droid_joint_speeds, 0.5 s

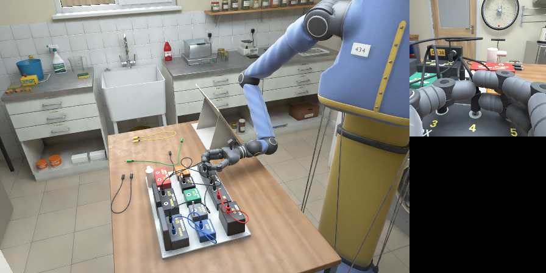R joints -16 52 -48 114 78 -16 122, 539 -492 93, 92 -38 -5, -38 -92 -4, 0, tips 0 -14 159, 15 3 161, -15 12 160. Torso joints 947. Base. Camera 1306 314 871, -60 -62 -50, -70 71 -3

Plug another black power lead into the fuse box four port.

[-0.09, -0.06, 0.15, -0.02, -0.13, 0.00, 0.00, 1.00, 0.000, 0.010, -0.006, 0.000, -0.006, -0.005, 0.000, -0.008, -0.004, 0.000, 0.000, 0.000, 0.000]
